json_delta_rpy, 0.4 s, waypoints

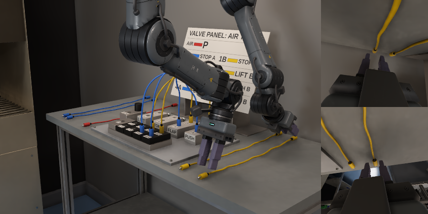R 168 -8 41, -24 -26 -93, 74 -67 0, 28. L 454 304 42, 54 59 -60, -74 68 0, 28. Base. Camera 152 -1045 472, -11 96 -25, 99 11 -1

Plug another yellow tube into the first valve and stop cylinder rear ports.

{"right": {"position": {"x": -6.5, "y": -6.1, "z": -24.8}, "rotation": {"roll": 0.1, "pitch": -0.1, "yaw": 0.0}}, "left": {"position": {"x": 11.9, "y": 12.8, "z": -24.0}, "rotation": {"roll": -0.1, "pitch": 0.1, "yaw": -0.1}}, "base": {"forward": -0.2, "left": 0.2, "turn_left": 0.0}}
